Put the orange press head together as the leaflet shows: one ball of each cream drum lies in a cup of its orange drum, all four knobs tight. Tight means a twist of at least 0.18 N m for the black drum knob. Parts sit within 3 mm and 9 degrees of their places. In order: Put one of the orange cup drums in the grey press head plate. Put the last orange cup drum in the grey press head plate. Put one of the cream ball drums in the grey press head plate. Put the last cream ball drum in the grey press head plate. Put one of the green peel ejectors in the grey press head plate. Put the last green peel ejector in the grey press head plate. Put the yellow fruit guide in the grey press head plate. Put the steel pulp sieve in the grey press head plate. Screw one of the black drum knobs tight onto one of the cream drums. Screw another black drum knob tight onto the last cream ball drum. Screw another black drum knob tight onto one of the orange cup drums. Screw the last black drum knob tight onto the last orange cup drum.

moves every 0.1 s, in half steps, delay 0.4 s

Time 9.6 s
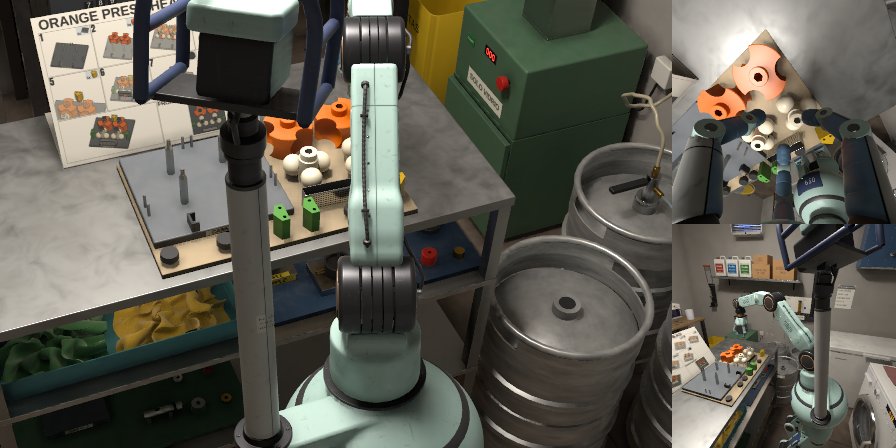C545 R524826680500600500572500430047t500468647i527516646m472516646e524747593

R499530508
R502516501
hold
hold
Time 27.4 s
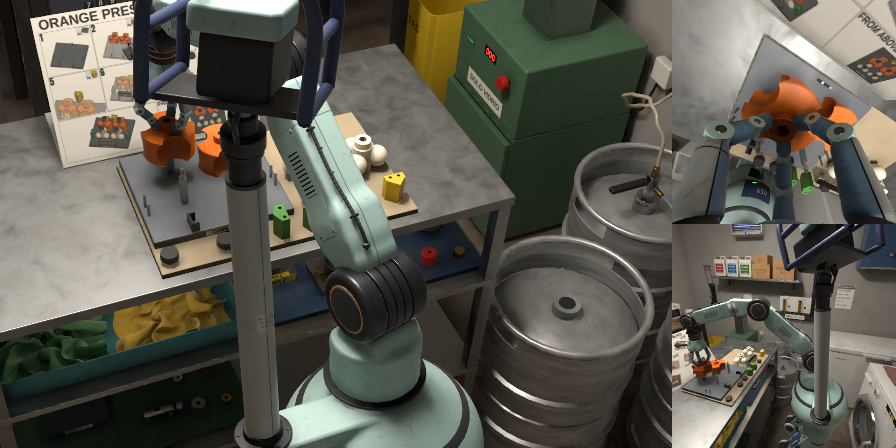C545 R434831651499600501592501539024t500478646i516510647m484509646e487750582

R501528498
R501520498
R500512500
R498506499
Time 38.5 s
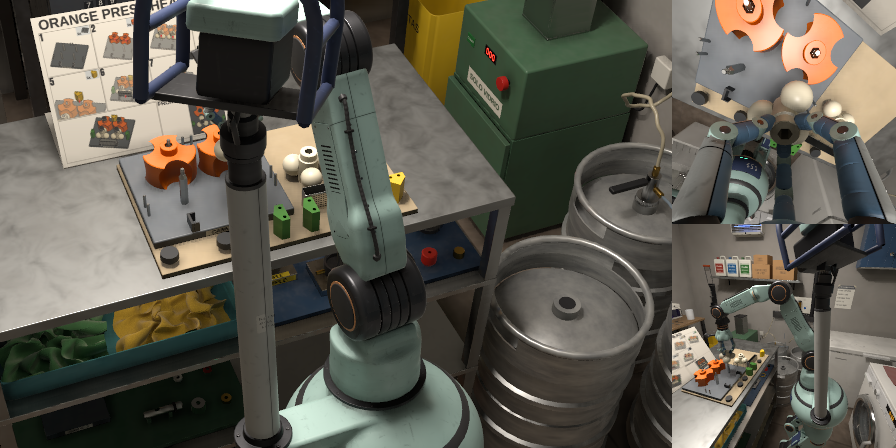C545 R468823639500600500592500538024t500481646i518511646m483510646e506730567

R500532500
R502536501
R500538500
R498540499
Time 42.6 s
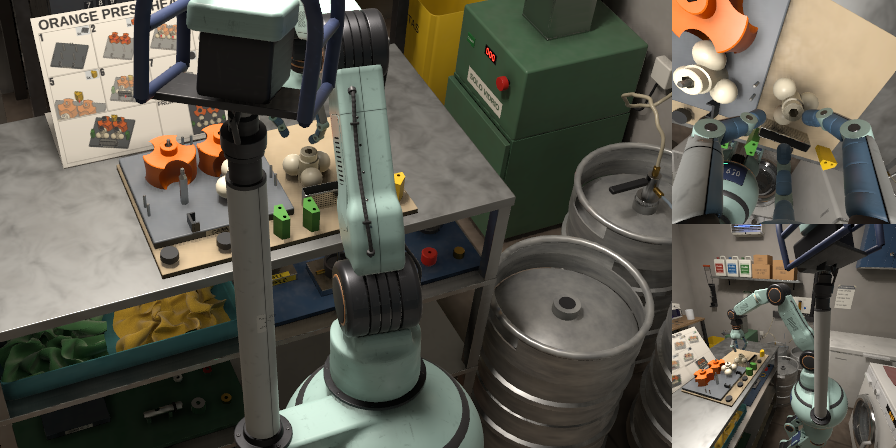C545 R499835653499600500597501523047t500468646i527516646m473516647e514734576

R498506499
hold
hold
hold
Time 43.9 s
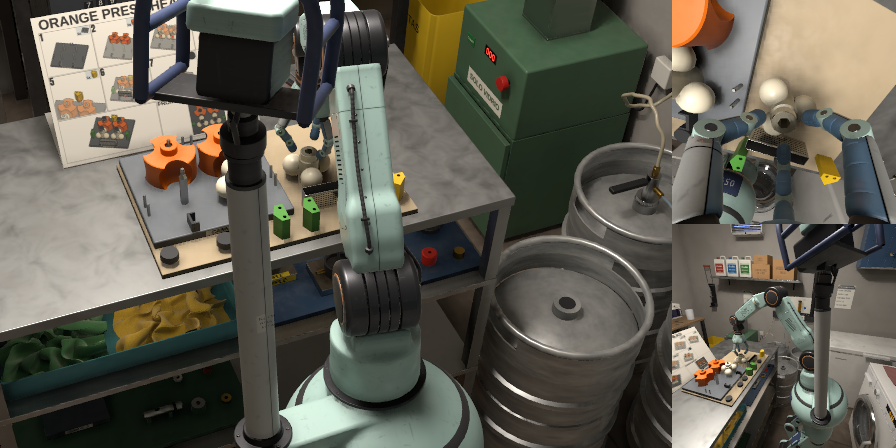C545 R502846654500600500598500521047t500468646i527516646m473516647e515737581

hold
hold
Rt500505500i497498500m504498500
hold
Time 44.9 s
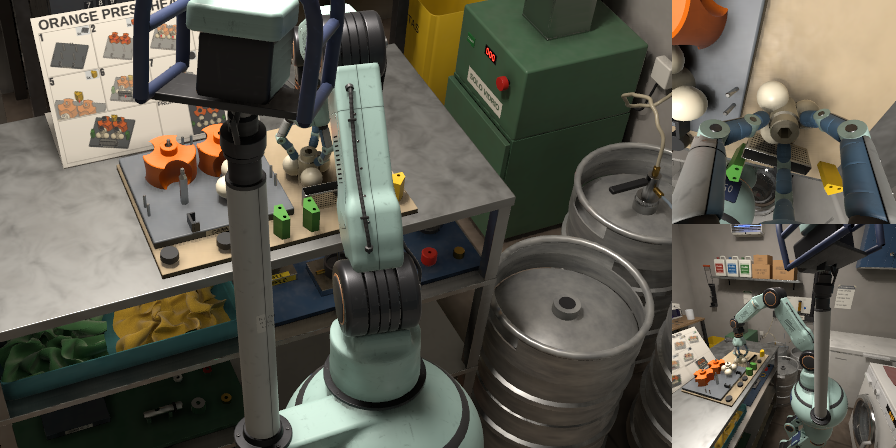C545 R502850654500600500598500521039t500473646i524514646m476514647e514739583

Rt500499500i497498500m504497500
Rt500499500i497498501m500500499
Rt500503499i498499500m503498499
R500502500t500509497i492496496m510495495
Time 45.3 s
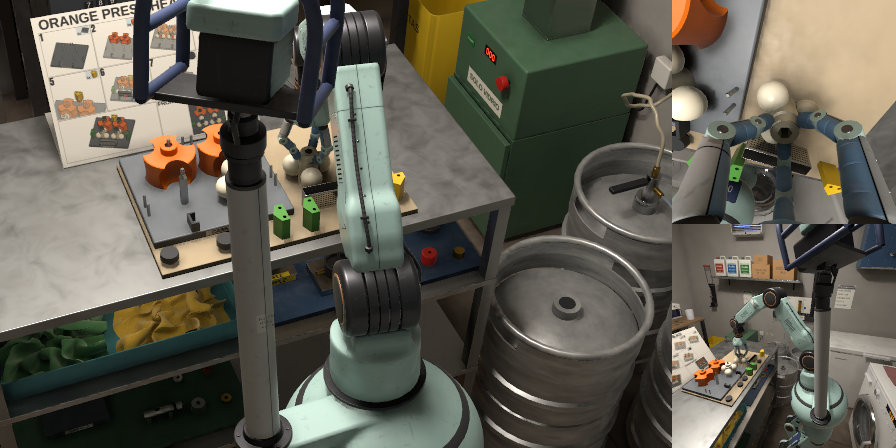C545 R502850654500600500598500521029t500479647i521512646m480512647e514739583

Rt500512496i489494494m513492494
Rt500510496
R500496500
R502490501
R500472500m512493494
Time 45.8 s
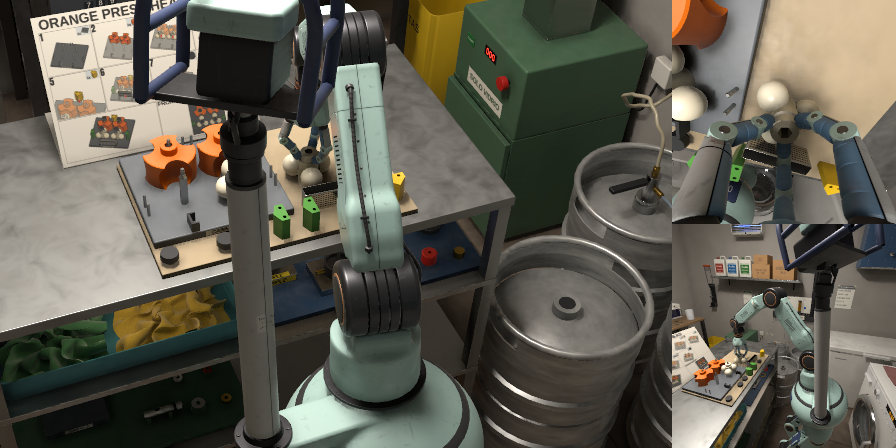C545 R502850654500600500598500521026t500480647i519511647m482510647e514739583

R497448497500498500500
R484426491500490500500
R464418482500478500500t500511495i488493494m514492493
R443414476500466500500t500512494i487492493m515491492
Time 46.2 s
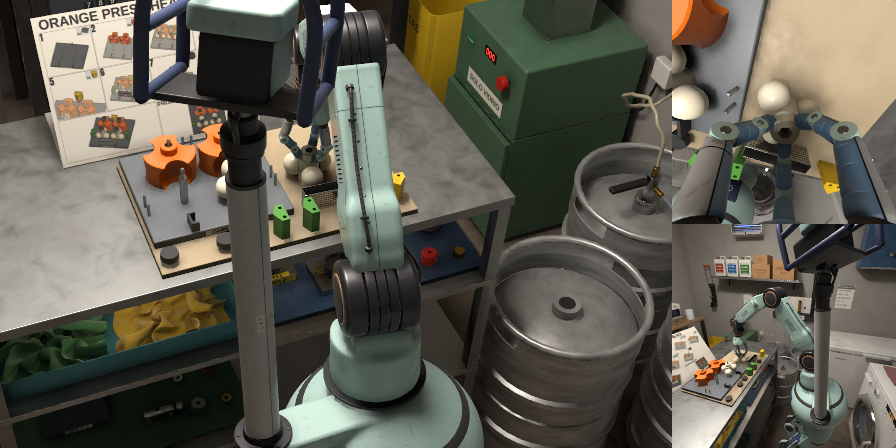C545 R502848654500600500598500521024t500481647i518511646m482510646e514739582

R424416469500456500500t500513494i485491492m517490491
R416430467498452499500
R414448468498450499500
R414468468499448502500
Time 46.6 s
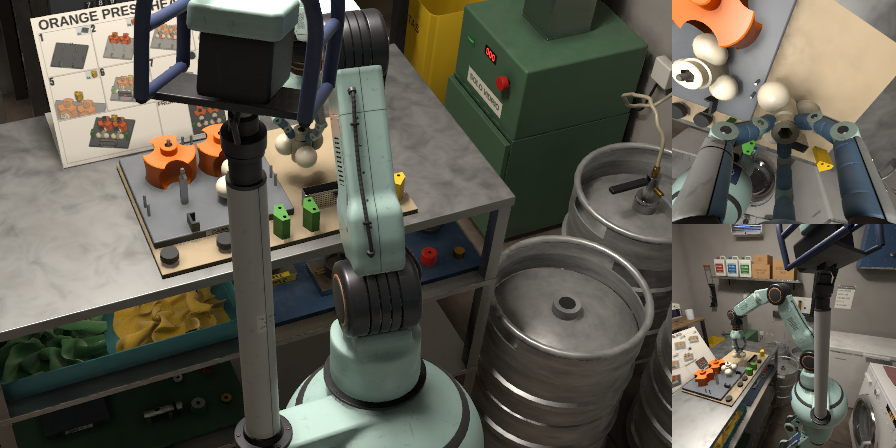C545 R496832652500600501594500533024t500481646i518511646m483511646e514734575

R412486466499448502500
R411496463498448499500
R411498463498446499500
R415498463499448502500
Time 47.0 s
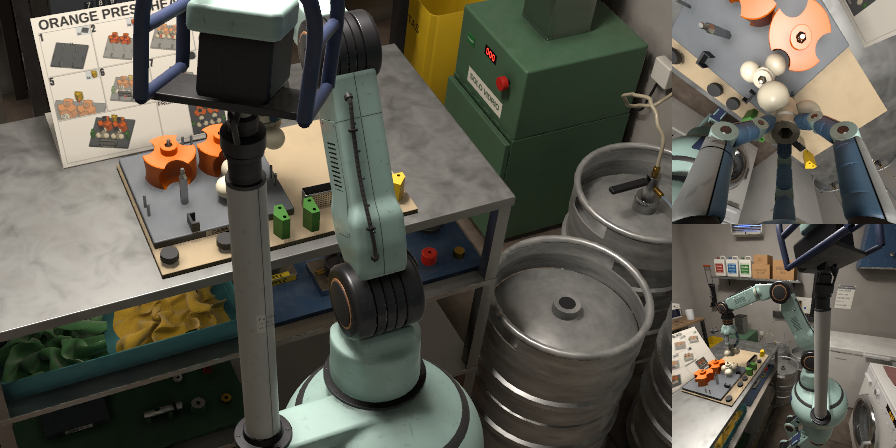C545 R477818644500600501576499565024t500482646i518511646m483511646e510730568

R420498462499452502500
R429498467499458502500
R445498476500466500500
R464504487500478500500
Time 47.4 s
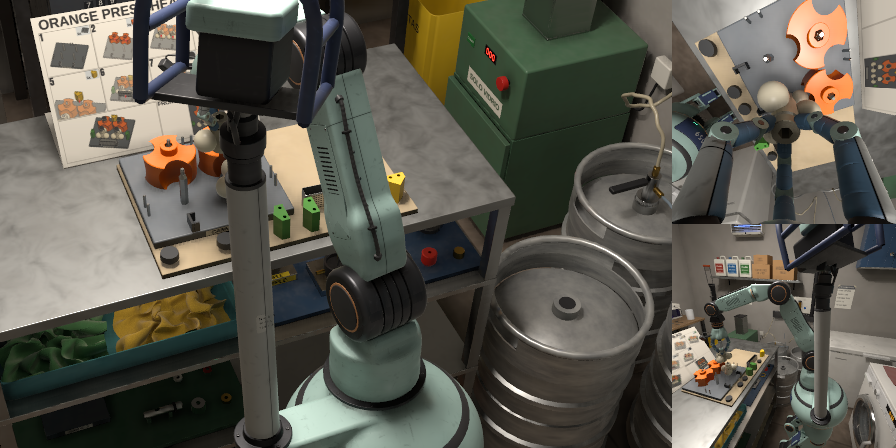C545 R458817636501600500544499590024t500482646i518511646m483511646e504731566

R483516495
R494520498499498502500
R500520500
R502514501i485492492
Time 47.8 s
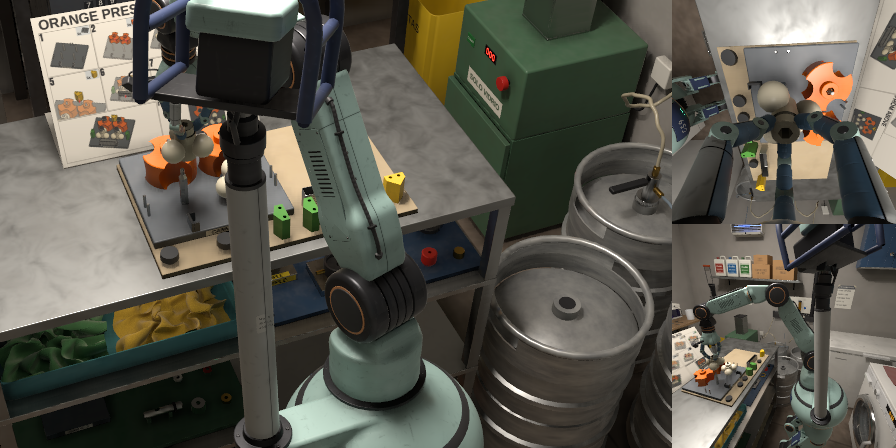C545 R444817630501600501515499599024t500482646i518511646m483511646e498732565

hold
R500500500
hold
hold
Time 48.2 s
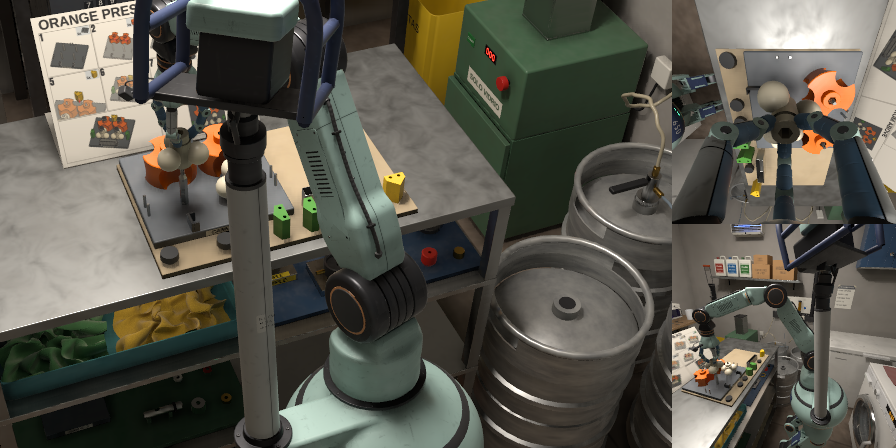C545 R443821630500600500513500599024t500482646i518511646m483511646e497733566

R501502498
R499506496501502498500
R499510496
R501514498
R500520500
R499526502
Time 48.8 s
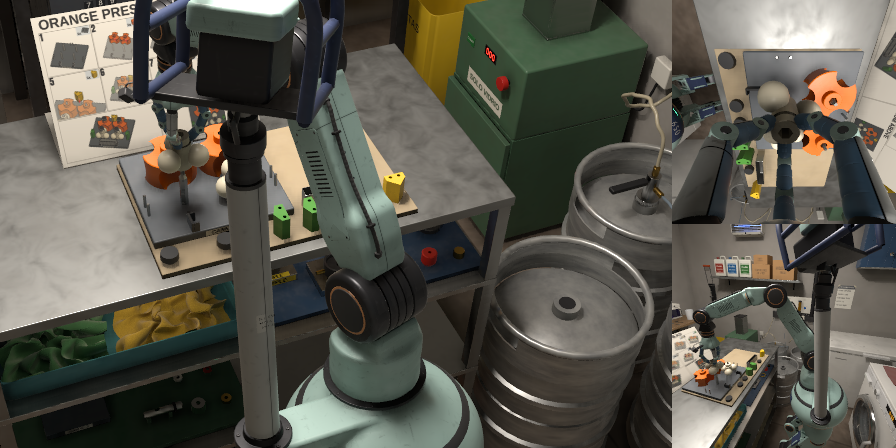C545 R443822629500600500514500599024t500482646i518511646m483511646e497733566

R499532502
R499536502
R500540500
R500544500
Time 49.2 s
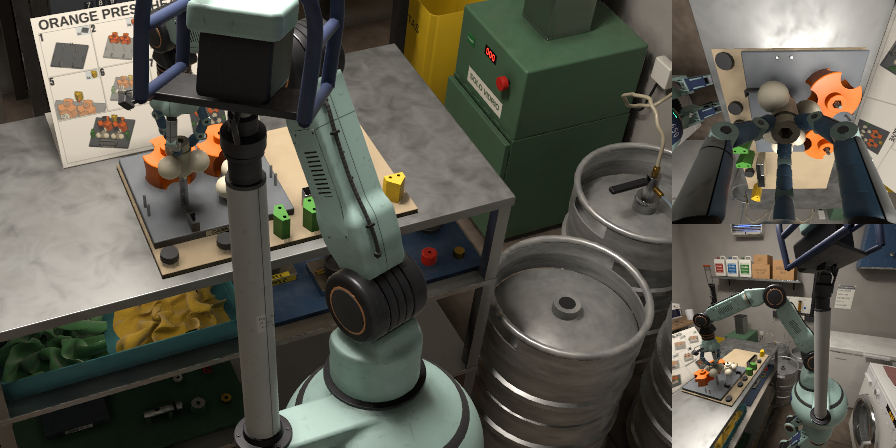C545 R442826629501600501514499599024t500482646i518511646m483511646e496734567

R500542500i485493493
R500536500
R499532502
R499528502
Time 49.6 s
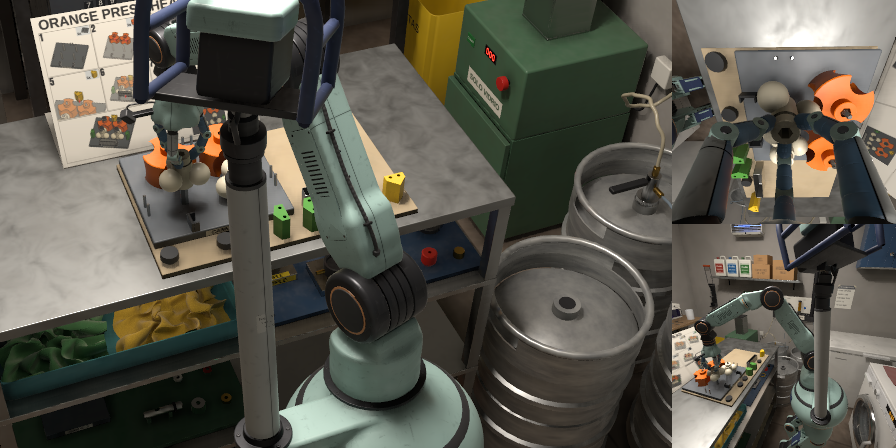C545 R442835629501600500514499599024t500482646i518511646m483511646e494736569

R500520500
R500516500
R500510500
Rm518491491
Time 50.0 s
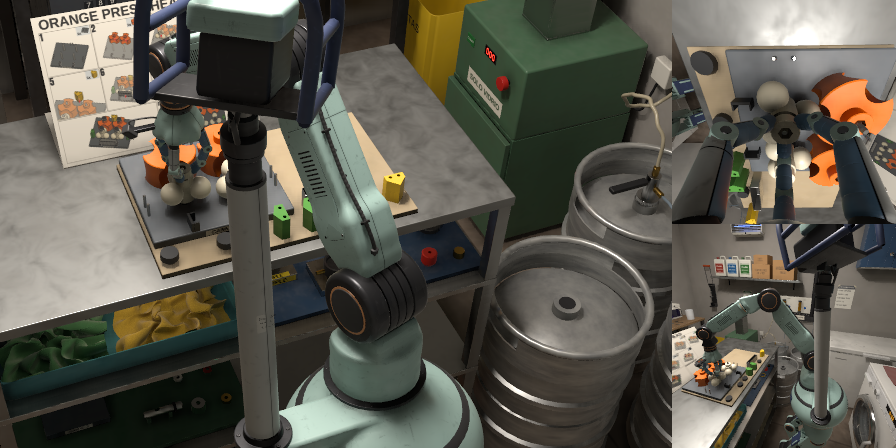C545 R443842629501600500514499599024t500482646i518511646m483510646e492738571

hold
hold
R499502502t500507497i492496497m509495496
Rt500499500i499500500m500499500
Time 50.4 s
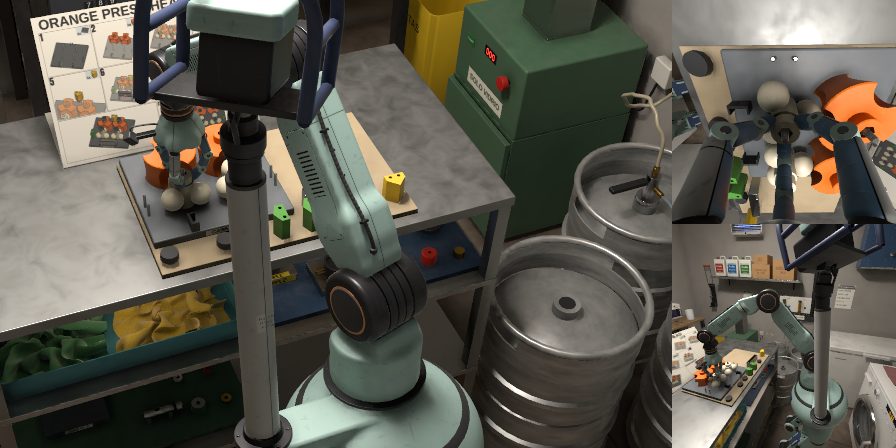C545 R443845629501600501514499599024t500482646i518511646m483510646e492739572

Rt500498500i502501500m498501500
Rt500496500i504502500m497502500
Rt500489500i509505500m492506500
Rt500488500m491505500
Rt500492500i505502500m494503500
Rt500498500
R501494498
R501484498
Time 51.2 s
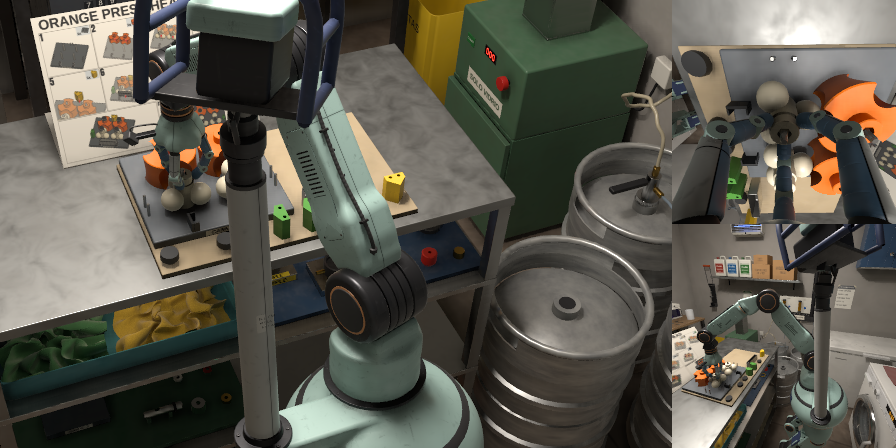C545 R443846630501600501514499599034t500476647i522513646m479513647e492739573

R501466498
R503444499
R518444495
R540466494
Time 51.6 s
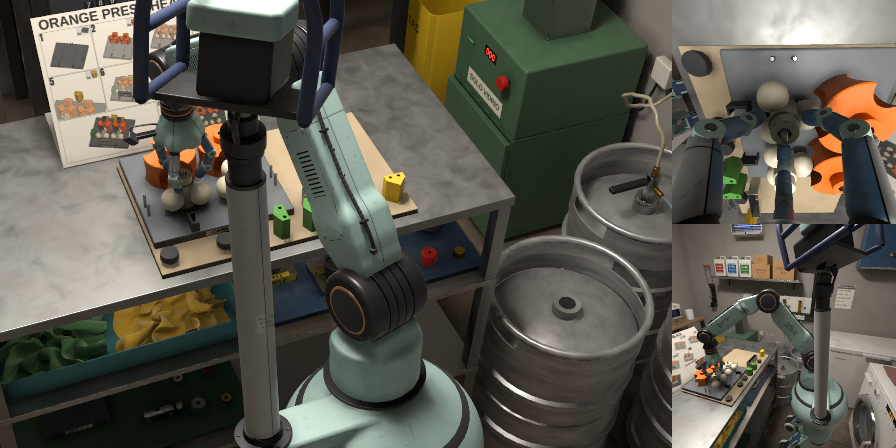C545 R443845629501600501514499599047t500468647i527515646m473516647e492739572

R563486493
R585496491
R601498486
R604498483
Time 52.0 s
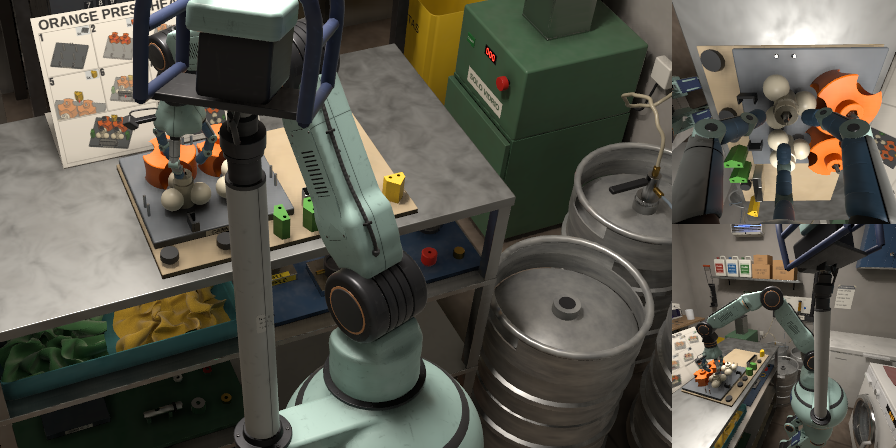C545 R444835629501600501514499599047t500468647i527515646m473516647e495735569

R607500481498500499500
R609502482
R607500486500500500500
R605498487
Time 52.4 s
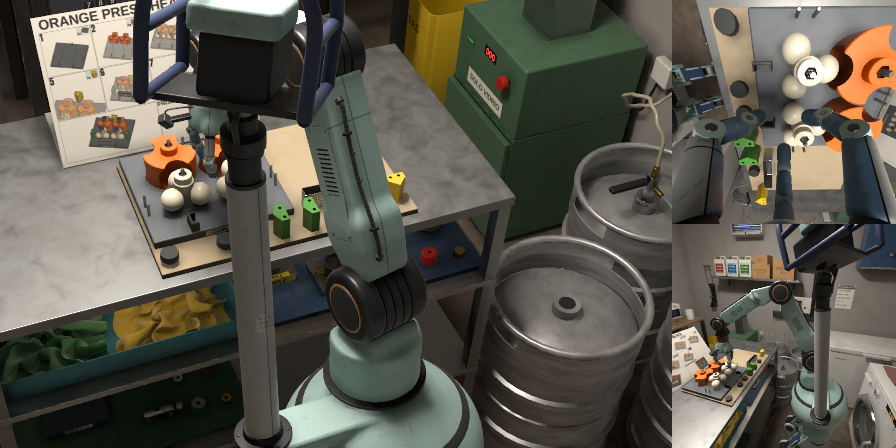C545 R462833626500600501514499599047t500468647i527515646m473516647e505729563

R592504487
R570516491
R547534496
R521552500
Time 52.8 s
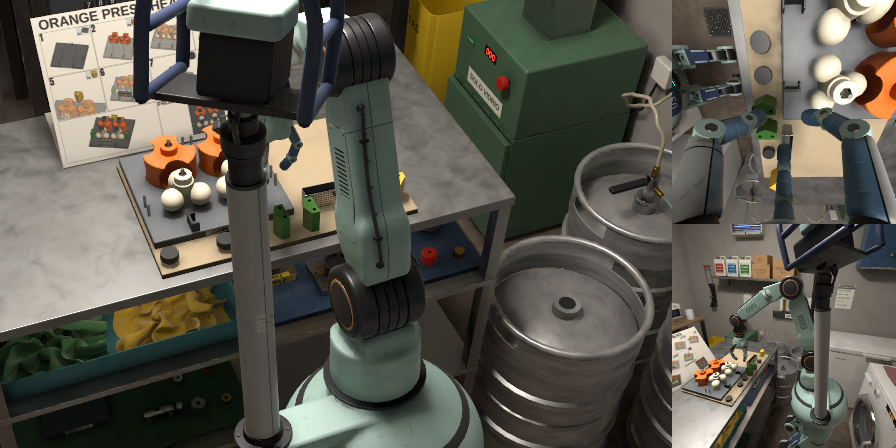C545 R486833623499600501514500599047t500468647i527515646m473516647e515724555

R504552501
R497534501
R498516499
R500506500500500500500
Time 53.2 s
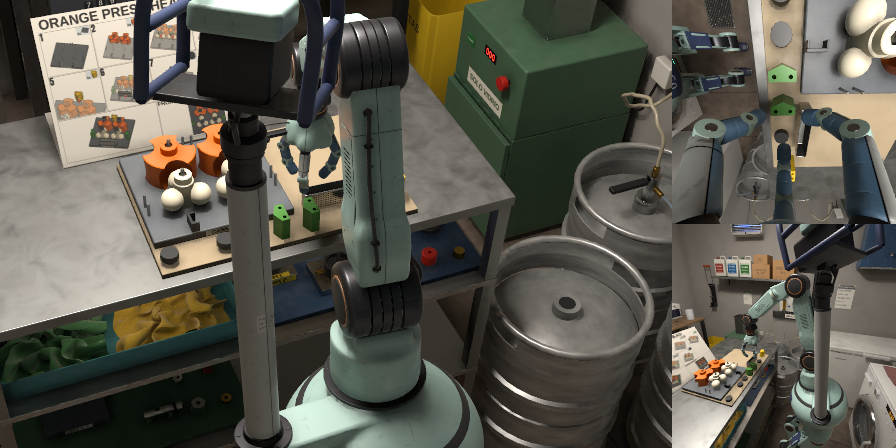C545 R502837621499600501514500599047t500468647i527515646m473516647e519722553

hold
hold
R500504500
R501510498t500504499i495498499m505497499
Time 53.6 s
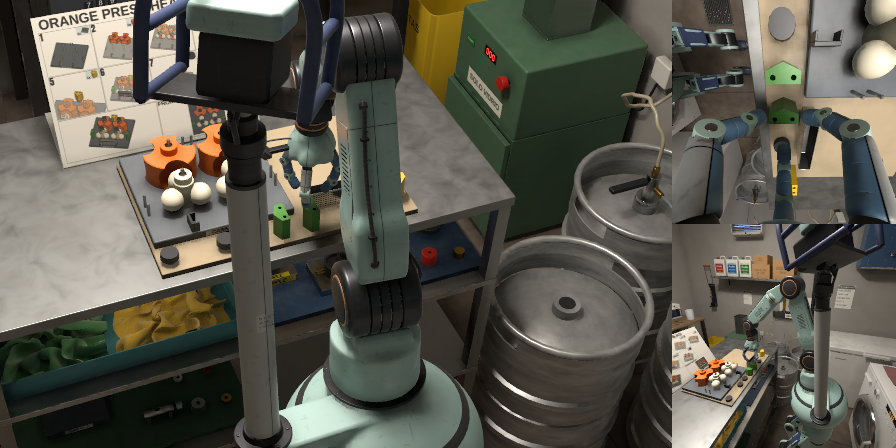C545 R502845621500600500514500599047t500468647i527515646m473516647e517724558

R503522499t500503500i498499500m502499500
R502532501t500505498i494497498m506497498
R499534502t500499500i501500500m500500501
R500532500t500499501i501501501
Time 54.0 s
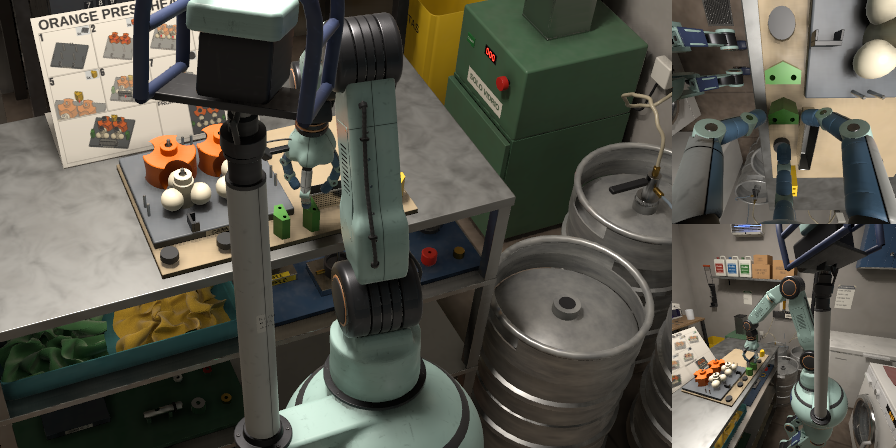C545 R502845621500600500514500599047t500468647i527515646m473516647e517724558

R500522500m498501501
R500514500
hold
hold
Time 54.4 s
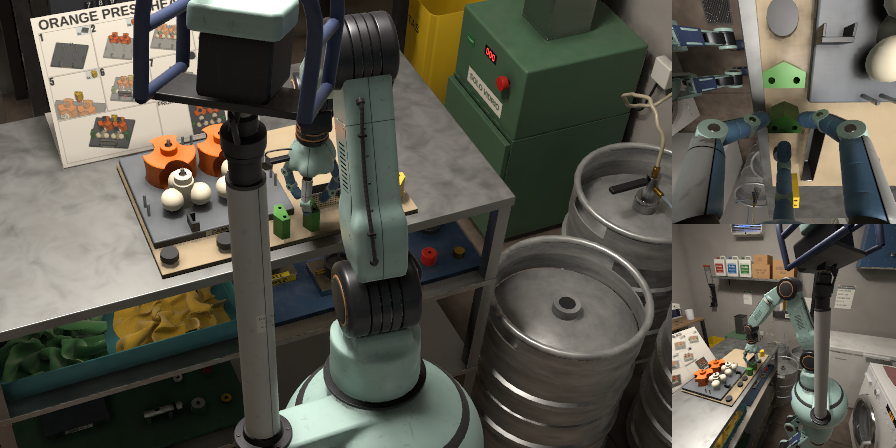C545 R502852621500600500514500599038t500473645i523513645m477513646e516726562

hold
Rt500506500i496497500m504497500
hold
Rt500506500i495497500m505497500
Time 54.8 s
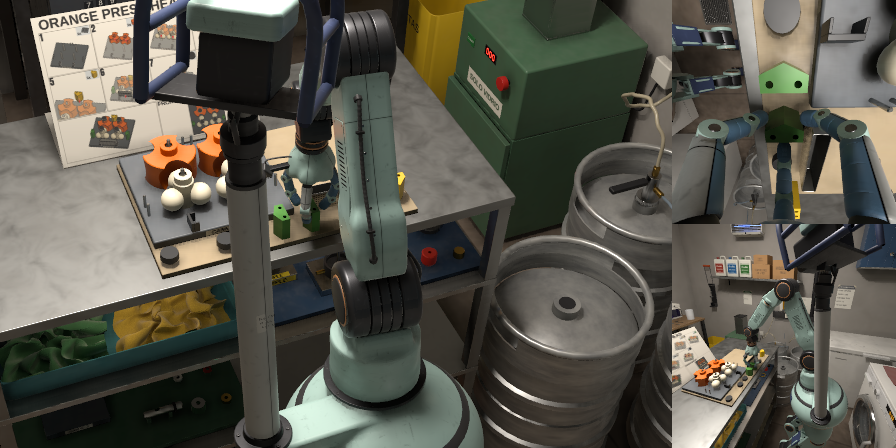C545 R502855621500600500514500599042t500471647i525515647m475514647e516727565

Rt500506500i495497500m505498500
Rt500506500i495497500m505498500
Rt500506500i495497500m505497500
Rt500502499i498499499m502499499
Rt500505497i494497497m507496497
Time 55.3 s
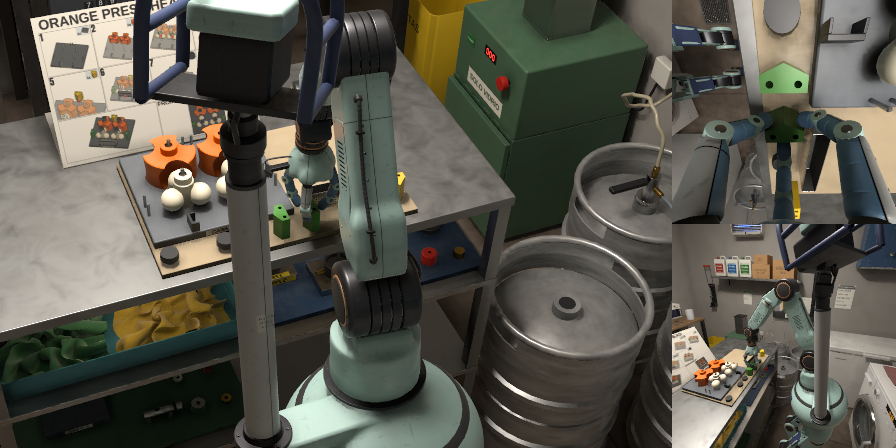C545 R502855621500600500514500599032t500477647i522512647m479512647e516727565

Rt500510495i489494494m512493493
Rt500512495i486492493m515491492
Ri487493493
Ri487495494
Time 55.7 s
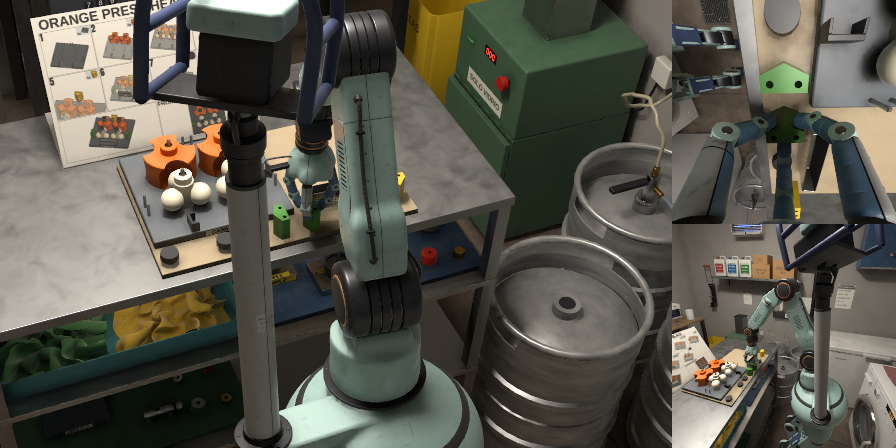C545 R502855621500600500514500599026t500480647i518510647m481511647e516727564

R500496500m513490493
R501486498
R500466500
R500438500
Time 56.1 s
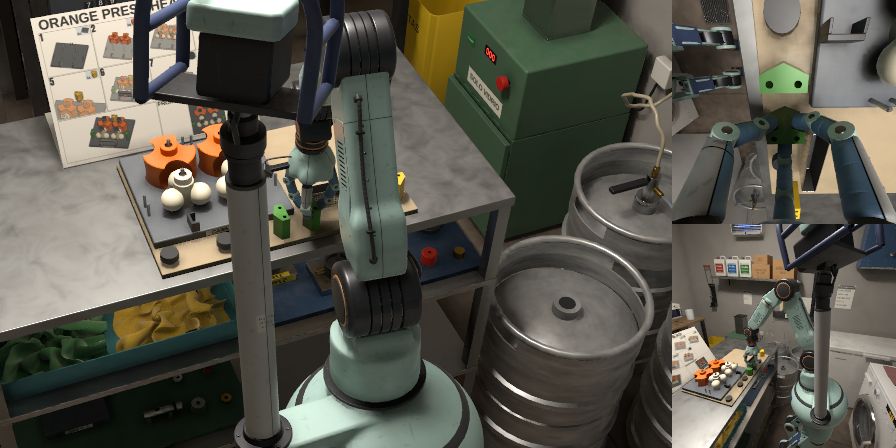C545 R502855621500600500514500599022t500483646i517508646m483511647e516727565

R496424507
R486426517i487497494
R471446537
R455472563
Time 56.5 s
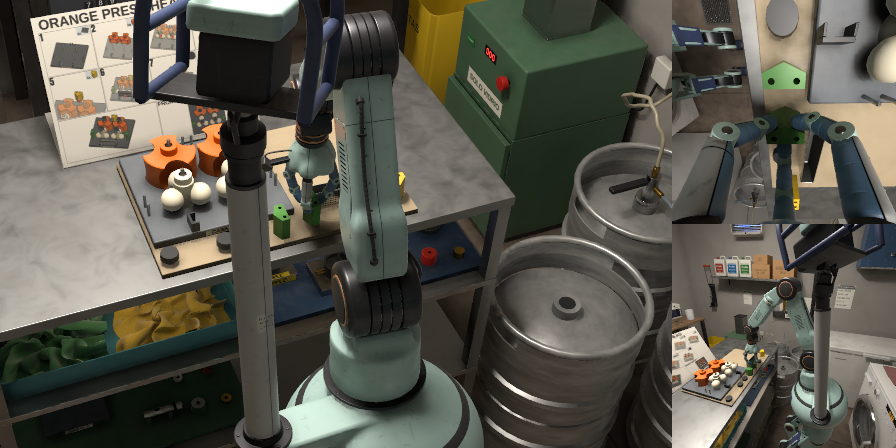C545 R502850621500600500514500599022t500483646i517508646m482511647e516726562

R444490579
R440496582500498500500
R448498572
R460500552
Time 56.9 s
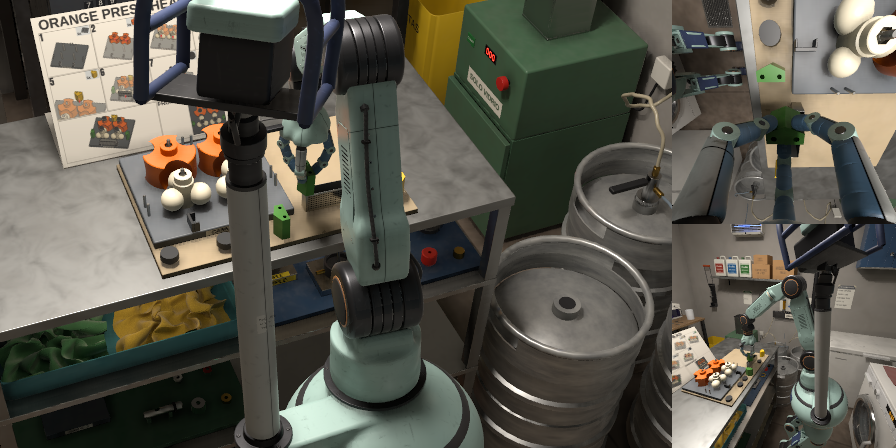C545 R498836627500600500514500599022t500483646i516509645m482511647e518724556

R476506530
R489520513
R496528505
R499524502t500509496i488497496m515490492
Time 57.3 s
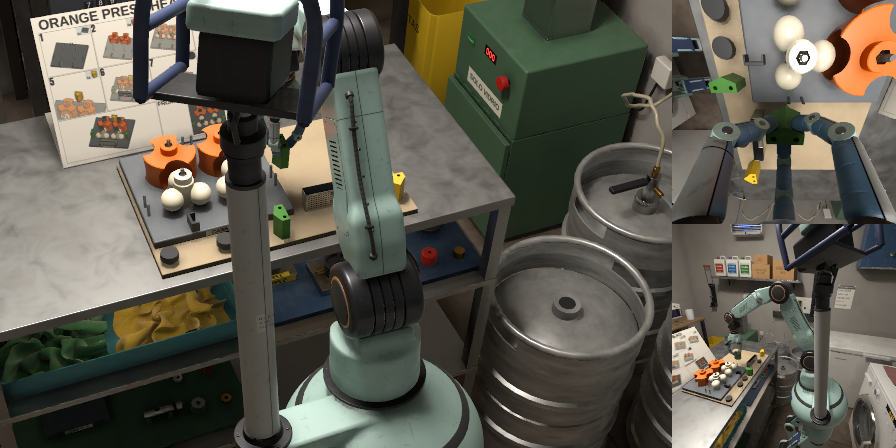C545 R486835643500600500513500599022t500483646i516509645m481511647e512731570

R500518500
hold
hold
hold
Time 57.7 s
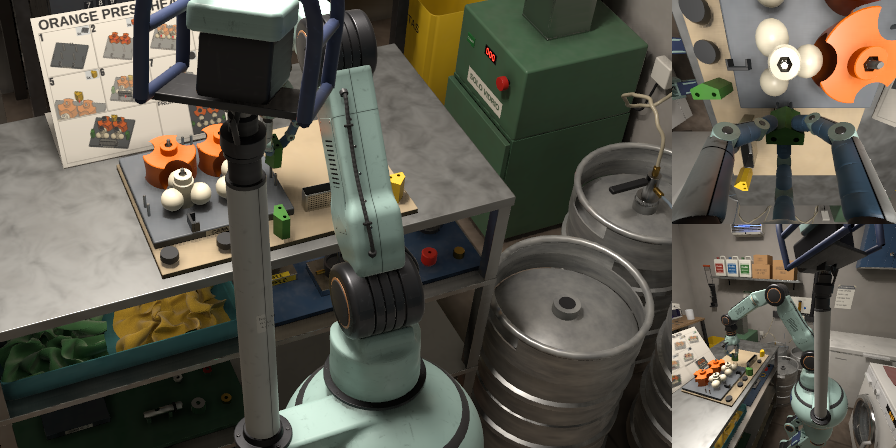C545 R484839646500600500514500599022t500483646i516509645m481511647e509734574

R499502497501498498500
R495504496502496492500
R493506496503496490500
R495508496
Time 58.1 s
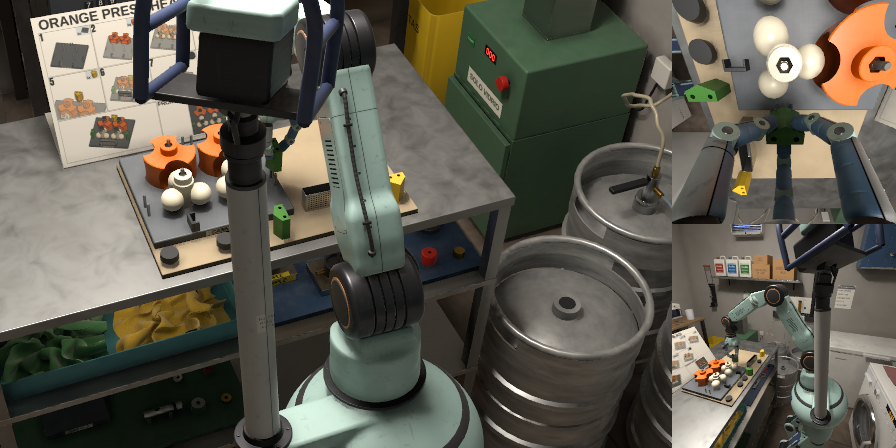C545 R484841646500600500514500599022t500483646i516510646m481511647e509735575

R498508499
R500508500
R500510500
R500512500
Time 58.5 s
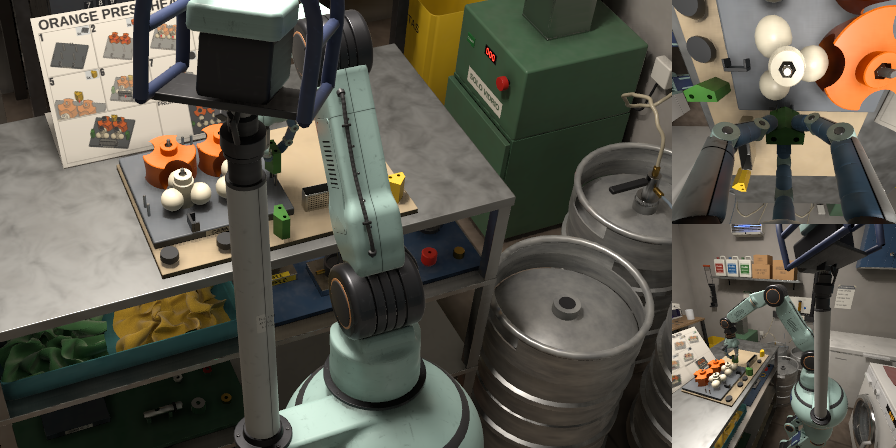C545 R483842646504600502511498599022t500483646i516510646m481511647e508735575

R500512500
R500510500
R500508500t499508496i489498495m516491491
R501508498
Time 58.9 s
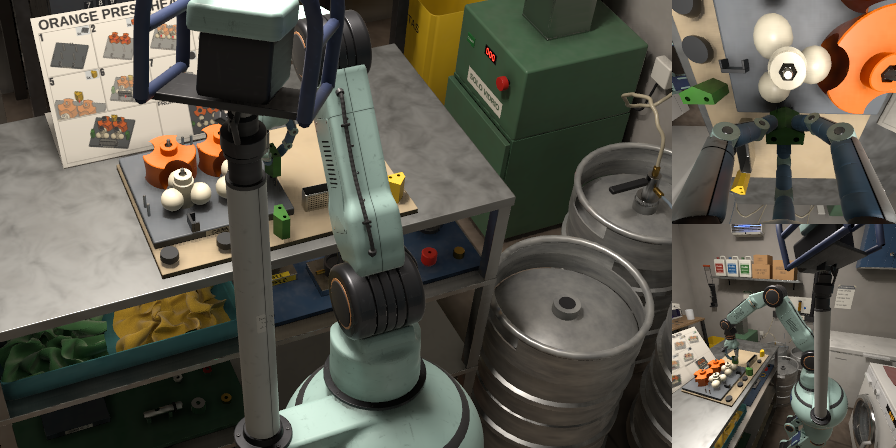C545 R483844646504600502511498599022t500483646i516510646m481511647e507735576

R500510500
R502510501
R502510501
R500508500
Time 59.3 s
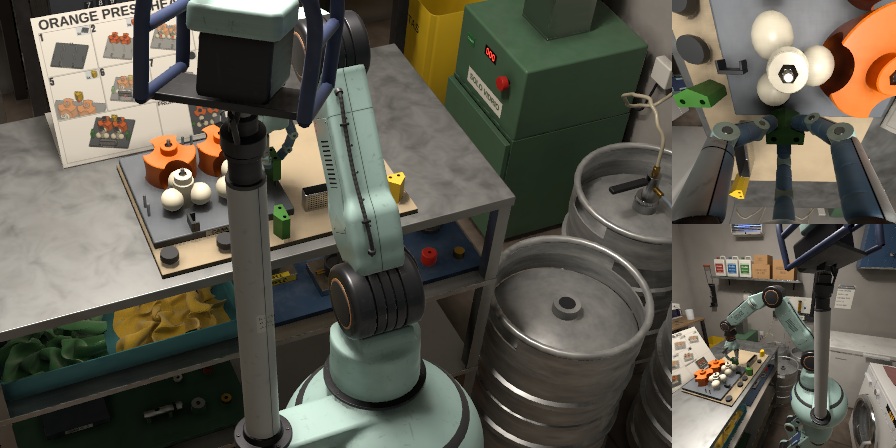C545 R483846645504600502511498599022t500483646i516510646m481511647e507736577

R500510500
R500510500
R500510500
R500510500
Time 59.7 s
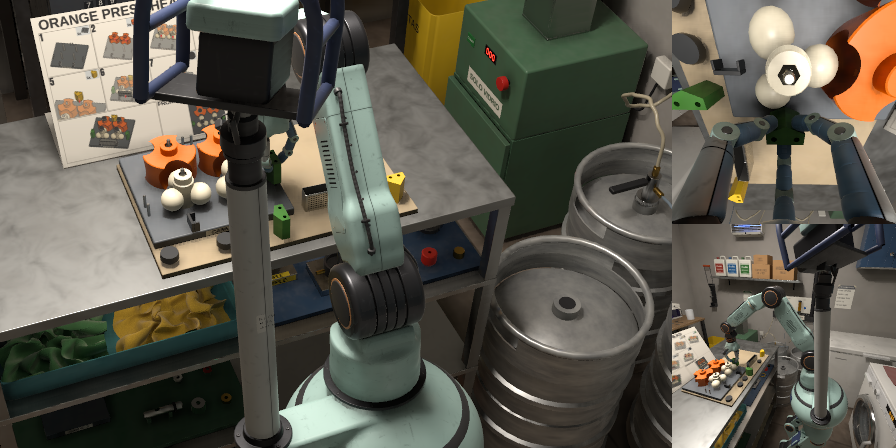C545 R483848646504600502511498599022t500483646i516510646m481511646e507737577

R500508500
hold
hold
Rt499504498i495499498m509495496
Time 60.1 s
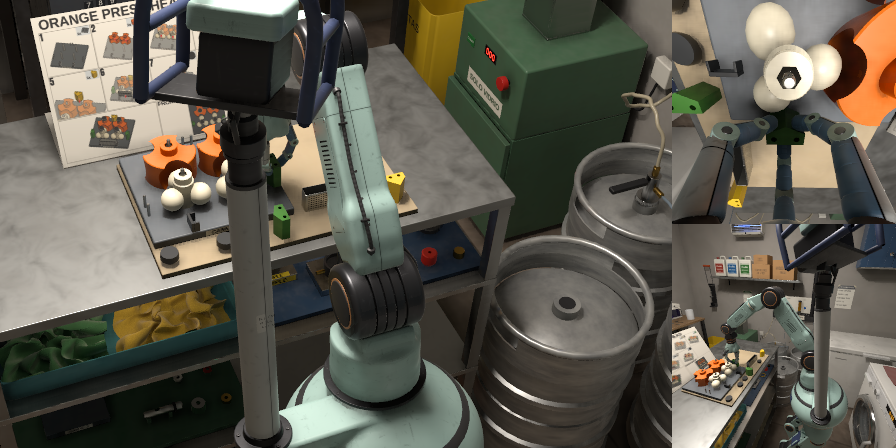C545 R483851646504600502511498599022t500483646i516510646m481511646e506738578

Rt500499500i500499500m501500500
Rt500498500i502501500m498501500
Rt500496500i503502500m497502500
Rt500492500i506504500m495503500
Rt500492500m495503499
Rm499501500
hold
